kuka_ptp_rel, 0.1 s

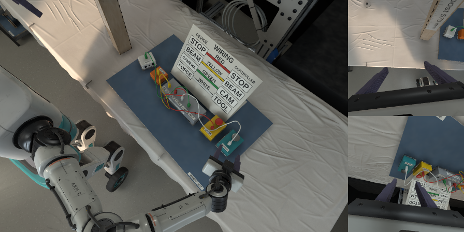R joints 43 112 -73 78 -22 38 113, 388 -709 206, 71 2 -70, -3 100 0, 66. L joints 116 72 -79 116 -79 106 -134, 408 336 365, 29 0 -96, 0 -100 0, 128. Torso joints 312. Base. Camera 153 -604 976, 30 20 -93, 56 -83 0

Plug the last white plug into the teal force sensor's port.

R: PTP_REL {A1 -1.14, A2 0.51, A3 1.59, A4 -0.11, A5 -0.49, A6 0.80, A7 1.46}
R: GRIP(70.0)
L: PTP_REL {A1 0.01, A2 -0.08, A3 0.00, A4 -0.02, A5 0.00, A6 0.02, A7 0.05}
